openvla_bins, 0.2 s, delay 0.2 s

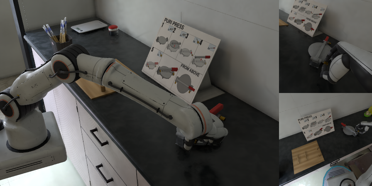R 189 175 1216, -13 68 72, 68 -47 57, 2, tips 25 49 154, 26 81 156, 9 63 92, -15 60 82, -31 59 74. Base. Camera 798, -6 -87 -49

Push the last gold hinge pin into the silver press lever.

126 127 128 128 128 128 0 127 128 128 129 127 127 128 128 128 128 128 128 128 128 128 128 128 128
